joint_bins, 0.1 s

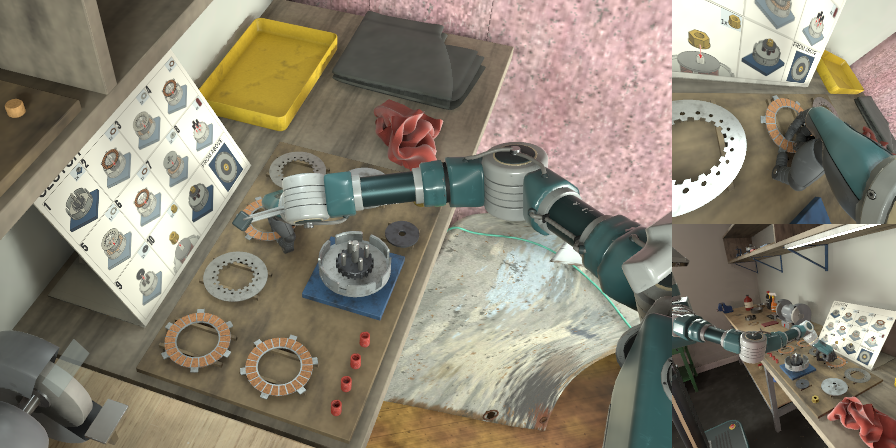R joints 67 47 -75 71 -141 73 -103, 675 -360 15, -1 0 -100, 69 -72 0, 11, tips 17 30 106, 17 67 108, 7 44 70, -10 40 62, -21 39 56. Torso joints 705. Base. Camera 246 504 1084, 24 -64 -73, -94 -35 0

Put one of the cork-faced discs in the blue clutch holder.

128 128 128 129 128 129 128 18 128 128 128 128 128 128 128 128 127 128 128 127 128 128 128 128 128 128 128
